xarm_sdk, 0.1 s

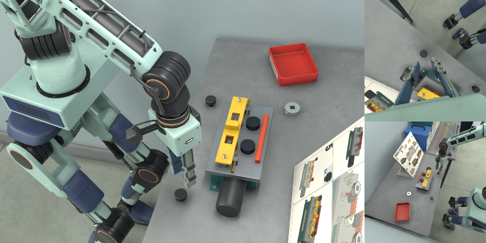R 468 -151 92, 1 -1 -100, -87 49 -1, 36. Camera 772 -605 862, -36 57 -74, 89 44 -10
arm.set_servo_cartesian([468.5, -150.6, 92.4, -179.4, -0.1, -119.2])
arm.set_gripper_position(224)

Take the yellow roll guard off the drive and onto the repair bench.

arm.set_servo_cartesian([481.9, -112.9, 123.8, -180.0, 0.1, -134.3])
